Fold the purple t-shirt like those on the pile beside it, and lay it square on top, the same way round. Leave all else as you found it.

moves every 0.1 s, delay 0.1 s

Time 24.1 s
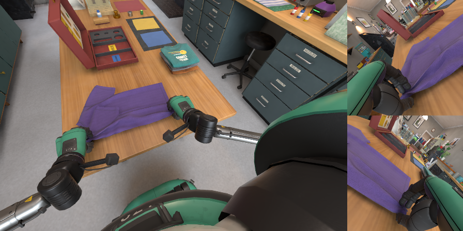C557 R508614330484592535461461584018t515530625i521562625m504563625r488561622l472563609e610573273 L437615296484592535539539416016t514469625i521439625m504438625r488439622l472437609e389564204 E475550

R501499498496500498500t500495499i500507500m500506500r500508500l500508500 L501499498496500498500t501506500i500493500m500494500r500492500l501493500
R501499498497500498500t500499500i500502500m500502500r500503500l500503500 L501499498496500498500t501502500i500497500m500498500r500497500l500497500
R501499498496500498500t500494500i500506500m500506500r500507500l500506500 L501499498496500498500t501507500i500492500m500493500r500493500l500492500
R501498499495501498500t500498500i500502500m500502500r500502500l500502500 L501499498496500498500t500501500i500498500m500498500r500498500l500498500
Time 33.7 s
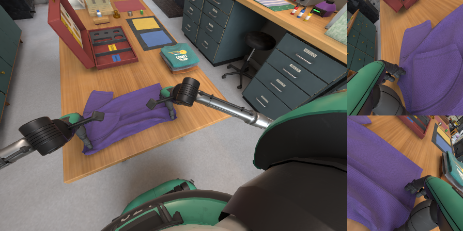C557 R502615335500600500458500591095t515493625i521602626m504604626r487601622l473598605e595580289 L430617303500600500553500415096t515511623i521398625m504397625r487398622l472399604e388560216 E475550

R501501499 L501501498500501500500t499502499i500499500m500499500
R501501499t500500501i500502499m500500499
Rm500499500 Lt499500499
Rt500502501m500501500r500499500 Lt499500500
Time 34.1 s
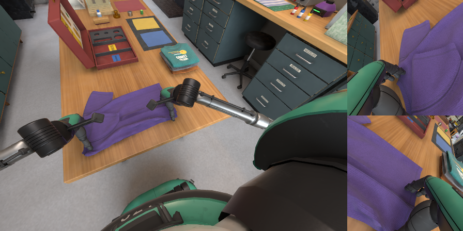C557 R502615335500600500458500591096t515490624i521602626m504607625r487603622l472602603e595580288 L431617302500600500552500414096t516512623i521397625m504397625r487397622l472399604e388559215 E475550

Rt500508502i500499500m500497501r500496500l500497502 Lt499499500i500499500
Rt500511503i500497501m500496501
R500498500t500508502 L500498500t499498500
R500495500t500503501i500501500m500498500 L500495500t499497500
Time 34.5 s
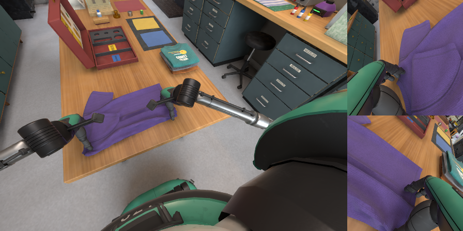C557 R502615335500600500458500591091t515496625i521599626m504605625r487600622l472600605e595579288 L431617302500600500552500414096t515511623i521397625m504396625r487397622l472399604e388559215 E475550

R500490500t500499500 L500490500t499495501
R500486500t500497499 L500486500t500498501i500499500
R500485500t500491498i500504499r500504500l500504498 L500484500t500501501
R500484500t500495498i500502499m500498500r500501500l500502499 L500484501t500500501i500503500m500503500r500502500l500501500
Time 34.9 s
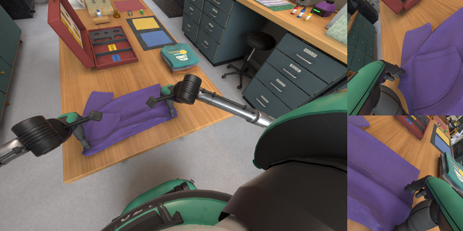C557 R502611335500600500458500591088t515498626i521599626m504603626r487599622l472598606e595579289 L431613302500600500552500414095t515507623i521397625m504396625r487397622l472399604e387558215 E475550

R499484501t500498500i500502499m500499500r500498500l501500500 L500485501500501500500
R499484502t500512502i500496501m500496500l500498501 L500484502500502500500t501495500i500503500l500502501
R498483503t500503500i500496500m500496500l500498501 L500483504500503500500t500498500r500504500
R498482505t500507501i500495501m500498500r500497500l500498501 L500482505500503500500t500490501i500505501m500503500r500507500l499501501e498491504
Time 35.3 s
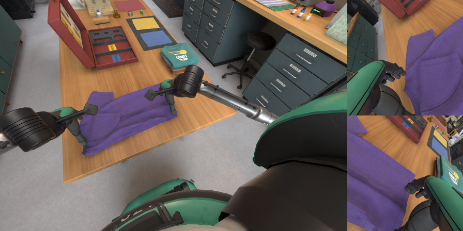C557 R502605335500600500458500591090t515496625i521601626m504601625r487599622l472599605e594578292 L431606302500600500550500414092t515507624i521400625m504399625r487398622l473403606e387556216 E475550

R498481507t500519500i500489501m500495500r500497500l500497501 L499481506500503500500t500498500i500503500r500501500
R498480508500501500500t500499499i500499499r500496500l500497502 L499480507t500496500i500505500m500505500r500504500l500503501
R497480509t500495498i500500499m500495500r500496500 L500480508500502500500t500498499m500505500r500504500l500503501
R497479509t500493498i500502499m500495500r500496500 L500480509500502500500t500496500i500504500m500505500r500504500l500501501
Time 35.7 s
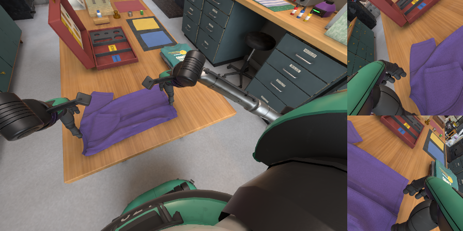C557 R501597338500600500458500591068t515511626i521591627m504596625r487595622l472596607e590578295 L430598305500600500547500412082t515501625i521405626m504402625r487403622l472405607e386553218 E475550

R497480509i500497500m500495500r500496500l500495502 L499480509500502500500t500496500i500505500m500505500r500504500l500503501
R497481509t500504500m500495500r500496500l500495502 L499482509500502500500t500495500m500505500r500504500l500506502
R497483509t500505500i500496500m500495500r500496500l500495501 L499483509500502500500i500505500m500505500r500504500
R497484508t500505500i500495500m500495500r500496500l500495500 L500485507t500496500i500505500m500505500r500505500l500503500
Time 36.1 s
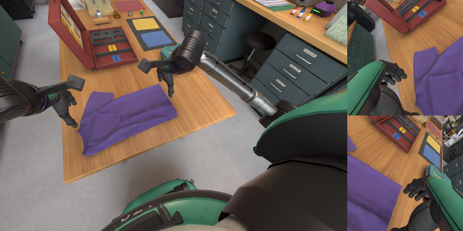C557 R500588342500600500458500591072t515504624i521591626m504590625r487590622l472591609e586576300 L430590309500600500544500410072t515496624i521410625m504409625r487409622l473411609e386551221 E475550

R498486507t500504500i500497500m500495500r500495500 L500486506500501500500t500495500i500505500m500505500r500505500l499500499
R498489506t500504500i500495500m500495500r500495500l500496500 L500489506i500505500m500505500r500505500l499498499
R498492504t500504500m500495500r500495500l500496500 L500492504t500496500i500505500m500505500r500505500l499497498
R499495502t500504500i500496500m500496500r500495500l500497500 L500495502t500496500i500505500m500505500r500505500l499496498
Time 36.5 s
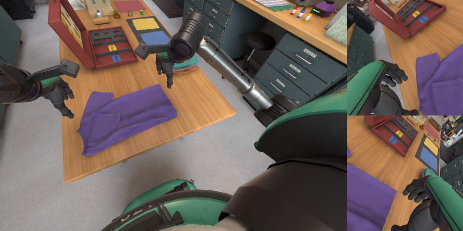C557 R499582345500600500458500591061t515509624i521587626m504584625r487585622l472585609e582575303 L430584312500600500542500409060t515491624i521416625m504415625r487415622l473418611e386550224 E475550

Rt500504500i500496500 Li500502500m500501500r500504500l499499498
Ri500496500 L500499500t501484498i500508499m500504499l499500498
Rt500503500i500499500m500498500 Lt500498500i500501500m500501500l500498498
Rt500510499i500495499m500496499 Lt501488499i500506500m500505500l500500499
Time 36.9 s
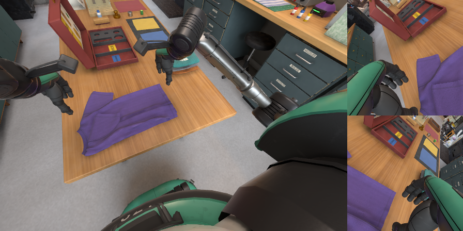C557 R499581345500600500458500591052t515514624i521581626m504580625r487580622l472582609e582575304 L430583312500600500542500409049t515485624i521422625m504419625r487420622l473418610e386549225 E475550

R500500501t500501500i500497500m500498500r500498500l500499500 L500500501t500505501i500498501m500502501r500502500l500502500
R499502503t500503500i500497500m500498500 L499502504i500499500
R497504505t500498500i500499500r500497500l500497500 L499504509t499505500i500499500m500501500r500503500l500504500
R495508509i500499500 L498508516e503500509
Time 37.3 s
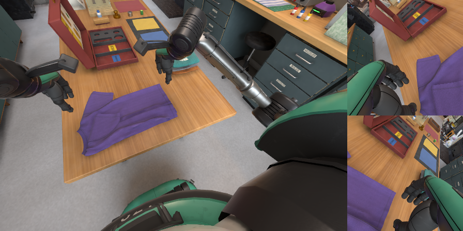C557 R498581346501600500458500591045t515518624i521578626m504577625r487579622l472581609e581575304 L430583313500600500542500409044t516482624i521423626m504422625r487421622l473419609e387550225 E475550

R493511514500499500500t500501500i500498500m500498500r500497500l500497500 L497511522t500498500i500502500m500503500r500503500
R492513517t500504500i500498500m500499500 L495513527500499500500t500495500i500503500m500501500l500502500
R492515518500499501500t500501500i500498500m500498500r500497500l500497500 L495514530t500498500m500502500r500502500l500503500
R491516519501499501500t500504500i500497500 L495515530501499500500t500496500i500503500r500502500
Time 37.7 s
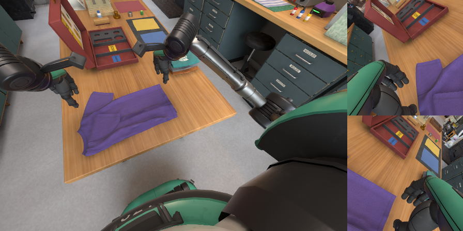C557 R495586352501600500457501590041t515519624i521576625m504575625r487576622l472578609e579576305 L428588322500600499543499410041t515481624i521425625m504425625r488424622l473422609e389551231 E475550

R491516518501499500500t500511498i500493499m500496499r500498500l500497500 L496516529501499500500t501489498i500506499m500504499r500503500l500503500
R493515516500499500500t500501500i500499500m500499500 L496515526501498500500t500499500i500501500m499500500
R495515514500499500500t500506499i500496499m500497499r500499500e497500502 L496514522t500494499i500504499m500503500r500502500
R495514511t500495501i500501500m500499500r500499500 L497514517t499504501i500499500
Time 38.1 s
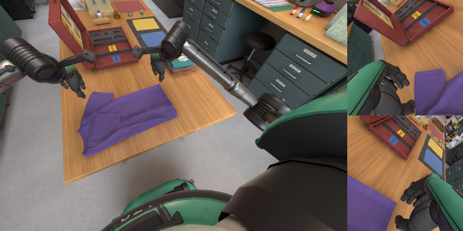C557 R491593359501600499455501590030t515527623i521571625m504572625r488573622l472575609e575577305 L426595335501600499545499411030t516474623i521430625m504427625r488427622l473425609e394554239 E475550

R496513509t500497501l500499500 L498514515
R496513508501499501500 L498514514
R497515508t500499500i500501500m500501500r500499500 L498514513t500501500r500501500l500501500
R497515507i500500501m500500501 L498515513e506502508
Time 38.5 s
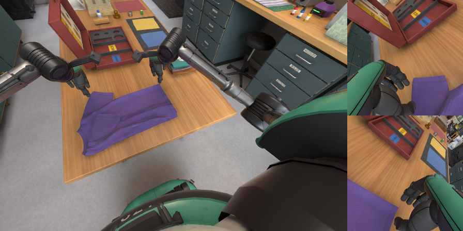C557 R489599364500600500454500589034t515523624i521571625m504571625r488572622l472574609e574577306 L425601342500600500545499411033t515477624i521429625m504429625r488428622l473426609e398556243 E475550

R497515507m500499501 L498515512i500499500
R497515507t500504499i500499500m500499500 L498514511t500496499i500501500m500501500
R498513506t500500501m500499500l500499500 L498513509t500500501l500501500
R499511505t500500501 L499511508500499500500t500497500
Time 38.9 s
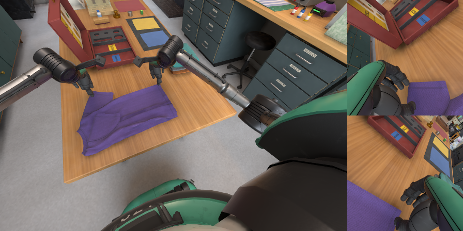C557 R488606367500600500454500589033t515523624i521571626m504571625r488571622l472574609e572578305 L424607348500600500545500411032t515476624i521429625m504429625r488429622l473427609e401557247 E475550

R499509504r500499500 L499509506t500501500r500501500
R499506502i500499500 L500506505t500501500
R499504501 L499504503
hold
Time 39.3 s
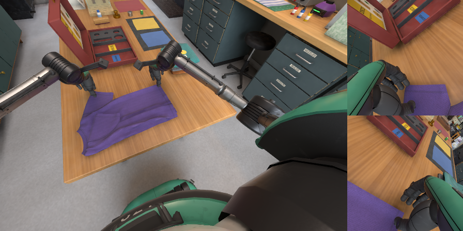C557 R487610369500600500454500589033t515523625i521570625m504571625r488571622l472573609e571579304 L424612351501600499546499411030t515475624i521430625m504430625r488429622l472427609e403559249 E475550

R500500500
hold
L500500500
hold
R500501500 L500501499
R500503500 L500503499
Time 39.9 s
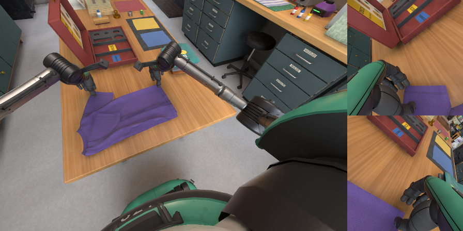C557 R487610369500600500454500589032t515523625i521570625m504571625r488571622l472573609e571579304 L424612351500600500546500411031t515476624i521430625m504430625r488430622l472427609e403559249 E475550

R500506499 L500506498501501501500
R501508499 L500508497
R501508499 L500509497500501500500
R501508499 L500508498r500499500
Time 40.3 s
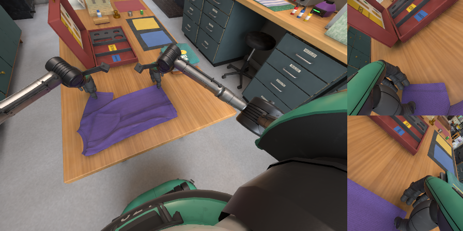C557 R487613369500600500454500589032t515523625i521570625m504571625r488571622l472573609e571580304 L424615350500600500545501411031t515476624i521430625m504430625r488430622l472427609e403560248 E475550

R501507499 L500506498500501500500
R501505499 L500504498
hold
Rt500501500i500499501m500498500r500498500l500498500 Lt500499500i500501500m500501500r500502500l500502500
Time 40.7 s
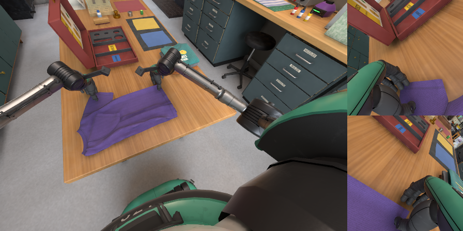C557 R487615369500600500454500589032t515524625i521570625m504571625r488571622l472573609e572581303 L424617350500600501544501410031t515476624i521430625m504430625r488429622l472427609e403561248 E475550

R501503499t500505499i500499500r500495500l500494500 Lt500496499r500505500l500505500
Rt500503500i500498500m500498500r500498500l500498500 L500503498t501487497i500505499m500503499r500505500
R501503498t500504499i500497499r500495500l501495500 Lt502476492i500511497m500506498
Rt501510498i500494499m500497499r500496500 L501503498t504467486i500518495m500509497r500502500l500502500
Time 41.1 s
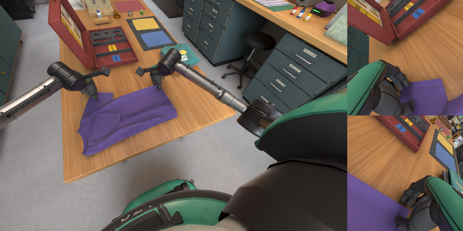C557 R487615369500600500454500589028t515526624i521568625m504569625r488567622l472569609e572581303 L424617350500600501544501410025t515472623i521431625m504431625r488433622l472431609e403561248 E475550

R501502499t501500500i500499500m500499500r500498500l500498500 L501502498t504471486i499517495m500510497r500502500l500502500
R501502498t501509498i500496499m500497499r500498500l500498500 L501501498t502482491i499513496m500508498r500503500l500503500
R501502498t500498501i500500501m500499500r500500499l500499500 L501501498t502490496r500504500l500504500
R501502498t500500501i500497500m500496500r500498500l500498500 L501501498t502494498i500511496m500503500r500505500l500505500
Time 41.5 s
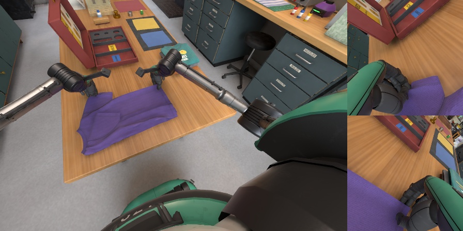C557 R488616368500600500454500589019t515532623i521565625m504567625r488564622l472566609e572581303 L424617349500600501544501410000t516446614i520441623m504442622r488436622l472434609e403561247 E475550

R501501498i500498501m500496501 L501501498t502496500i500509498m500502501r500505500l500505500
R502502498t500500501i500496500r500497500l500497500 L501501498t502498500r500504500
R502502498i500499500m499500500r500496500l500497500 L502501498m500503500r500503500l500503500
R502502498t501514495i500491497m500495498r500495500l500495500 L502502498t501501501i499508498m500502500r500503500l500503500
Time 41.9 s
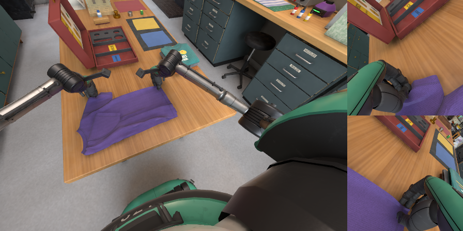C557 R488616367500600500454500589013t515535623i521562625m504563626r488562622l472564609e573581302 L424617348500600501544501410000t516446616i521441624m504443623r488441622l472440609e402561246 E475550

R502502498t503528487i499484493m500491496r500496500l500496500 L501502498t499518508i500501501m500499502r500499500l500499500
Rt505535481i499480491m501488495 L501502497t500510505m500498501r500501500l500501500
R501500499i499482492 Lt501497500i500507498m500502500r500501500
R501500498t505529483i500481492m500492497r500499500l500499500 L501503497t503476488i499513494m500507497r500503500l500503500
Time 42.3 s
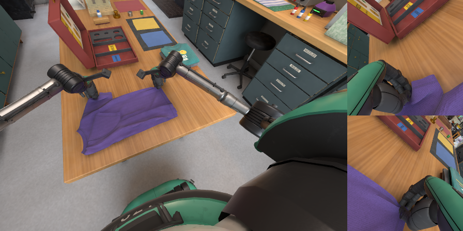C557 R489616366500600500454500589000t516544621i520557624m504557623r488557622l472559609e574581302 L425617347500600501544501410000t515457622i521442625m504443624r488443622l472441609e402562246 E475550

R501500498t505529482i501479491r500498500l500498500 Lt505468481i499518492m500510496
R501501498t505530482i501478491m500491496 L501502498t506471481i499518491r500502500
R501501498i500477490m501491496r500497500l500498500 L501502497t506474483i499519491
R501501498t506530481l500498500 L501502496t506475484m501507497r500501500l500501500
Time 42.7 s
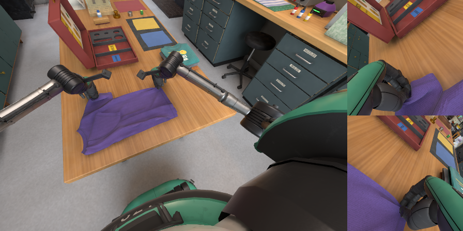C557 R489616365500600500454500589000t514545621i517558624m504556623r488555622l472557609e574581301 L425617346500600501544501410000t515447618i521443624m503447623r488445622l472444609e402562245 E475550

R501501497t506531481m501490496 L501502496t500510506i500502501m501501502r500505500l500505500
R501501496 L502502497t500509506r500506500
Ri500476490 L501503498m500502502r500506500l501505500
Rr500499500l500499500 Lt500502502i500506499m500504500l501504500
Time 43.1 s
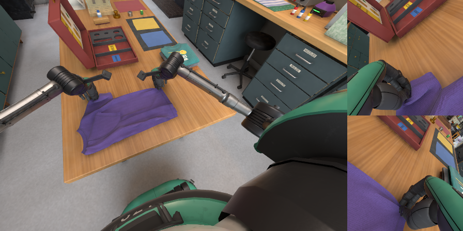C557 R489616364500600500454500589000t516546621i520558625m505556624r488553622l472555609e575581301 L426617345500600501544501410000t515451622i521442626m504448625r487450622l472447609e401562245 E475550

Li500507500m500505500
Rt505532480i500476489m500490495 Lt500500501
Rr500499500l501499500 Li499509498m500504499
Ri500475489 Lt501490496i499511496m501505497
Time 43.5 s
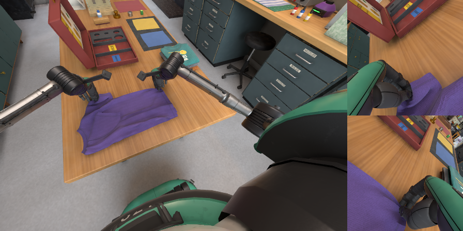C557 R489616364500600500454500589000t516545621i520558625m504555624r488552622l472554609e575581301 L426617345500600501544501410000t515454624i522445627m504451626r488453622l473451609e401562245 E475550

Rm501491496 Lt503471486i498521491m501510495
Rt504532480l500499500 Lt506458474i496529486m502514492
Rt505533480r500499500 Lt507458474i497529485
Ri499475488m501491496 L500504499
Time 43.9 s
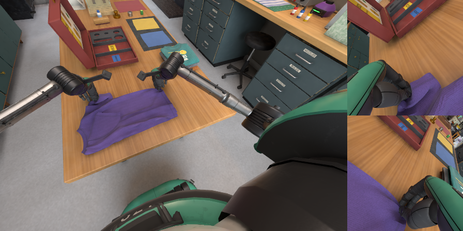C557 R489616364500600500454500589000t516545621i520558626m504553624r488551622l473553609e575581301 L426617345500600501544501410000t513451623i521446627m503453625r488453622l473451609e401562245 E475550

Rl500499500 Lt508461475
Ri499474488r500499500
Rt504534479m500490495 Li496527486
hold
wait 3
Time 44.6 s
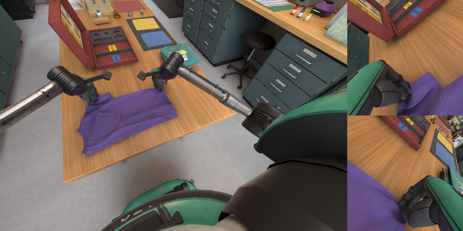C557 R489615364500600500454500589000t516546622i521558626m504554624r488550622l472552609e575581301 L426617345500600501544501410000t514447622i522449626m503453625r488453622l473451609e401562245 E475550

hold
L499503501t507467479i496525488m502511494r500499500l500499500
L499502502t505481490i497517493m502507496l500498500
L498502504t502505500i499501499m501495500r500492500l499494500
L498502504t501508502i499502499m500497500r500498500l500497500
L498502504t501512502i499495500m500490501r500493500l500495500
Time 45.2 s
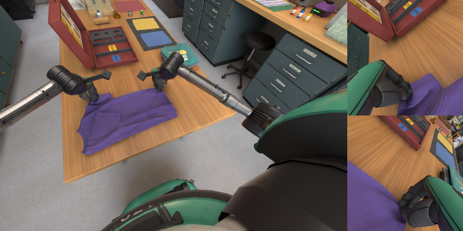C557 R489615364500600500454500589000t516546622i521558626m504554624r488550622l472552609e575581301 L425617346500600501544501410000t514449623i523448626m504453625r488451622l473449609e401562245 E475550

L498502504t501507502i498500499m500495501r500499500l500499500
L498502504t501512501i498493498m500490501r500494500l500494500e501496504
L498502504t501508502i499495498m500495502r500500499l500498500
L497503504t501514502i499487497m500489502r500495500l500494500
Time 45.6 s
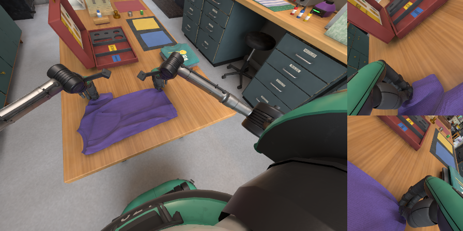C557 R489616364500600500454500589000t516546622i521558626m504554624r488550622l472552609e575581301 L425617347500600501544501410000t514452622i521446627m504452623r487446622l472445609e402561246 E475550

L497502504t500509502i499490499m500494501r500498500l500498500
L498501504t499513501i499485499m500490500r500493500l500493500
L499501504t499512501i500498501m499492500l500495500
L498501504t499518501i501498502m500489501r500491500l500491500
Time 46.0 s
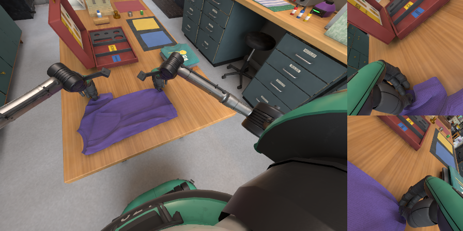C557 R489616364500600500454500589000t516546622i521558626m504554624r488550622l472552609e575581301 L424617349500600500544500410009t515462623i520433624m504442625r487441622l472439609e402561247 E475550

L498501503t500522500i501497502m500489501r500489500l500490500
L499501502t500520500r500490500l500490500
Lt500512500i500499500m500499500r500497500l500497500
L500499501t500508500i500499500m500498500r500497500l500497500
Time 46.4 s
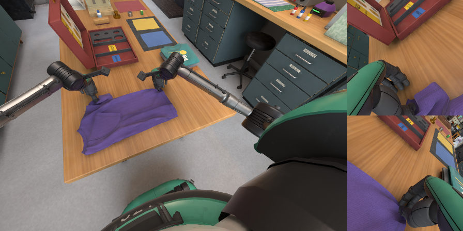C557 R489616364500600500454500589000t516546622i521558626m504554624r488550622l472552609e575581301 L423617350500600500544500410038t515482624i521429626m504429626r487429622l472428609e403561248 E475550

L500496501i500499500
L500493501501500500500t501502500
L499490501t501498501i500502500m500502500r500501500l500501500
R501502500 L498491502502500501500t501488500i500506499m500504499r500507500l500507500
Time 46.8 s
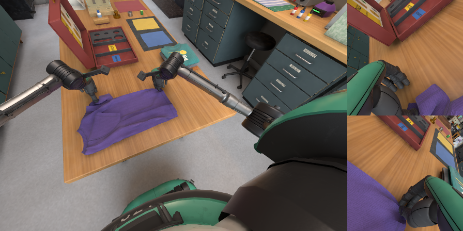C557 R489616364500600500454500589000t516546622i520558626m504554624r488550622l472552609e575581301 L423616350500600501544501410047t515489624i521428626m504427626r487427622l472425609e403560248 E475550

L498493502t500493501i500499500m500499500r500499500l500499500
L498496503t500497500i500501500m500501500r500498500l500498500
L498498504t499498500i500495500m500497500r500496500l500495500
L498500504
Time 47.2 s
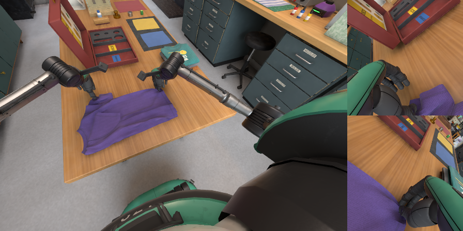C557 R490616364500600500454500589000t516546622i521558626m504554624r488550622l472552609e576581301 L422612351499600502544503410037t515481624i521429625m504428625r487428622l472426609e402559248 E475550

L497500504i500497500
hold
hold
hold
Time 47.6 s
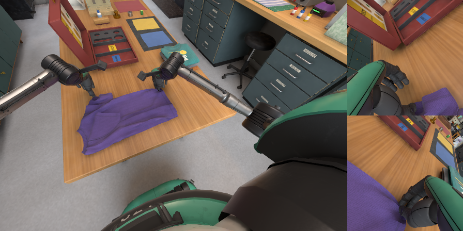C557 R490616364500600500454500589000t516546622i521558626m504554624r488550622l472552609e576581301 L421612352499600502544503410038t515480624i521426625m504427625r487427622l472424609e403559249 E475550

L502500499i500501500
L504500497t500499500l500501500
L507500495501500500500m500501500
L509500494m500499500r500501500
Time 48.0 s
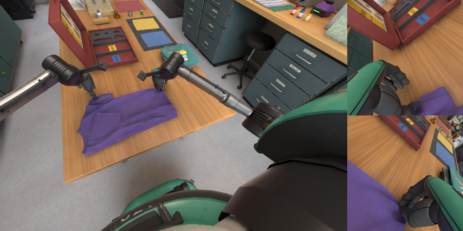C557 R490616364499600500454500589000t516546622i521558626m504554624r488550622l472552609e576581301 L423612352499600503544503410037t515479624i521427625m504427625r487427622l472424609e403559248 E475550

L510501494m500501500
L510501494500501501500m500499500
L508500495t500496500i500502500m500501500r500505500l500506500
L505500497501500500500t500499500i500501500m500501500r500501500l500501500
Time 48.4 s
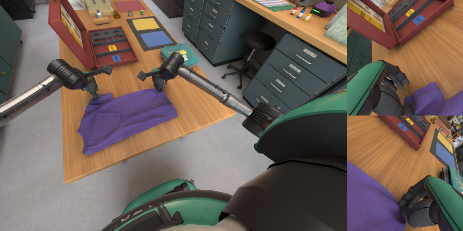C557 R490616364499600500454500589000t516546622i521558626m504554624r488550622l472552609e576581301 L427613349498600504543504410036t515478624i521427625m504427625r487428622l472425609e402560247 E475550

L503503499r500499500
L501505500t500502500
L500508500
L500510500
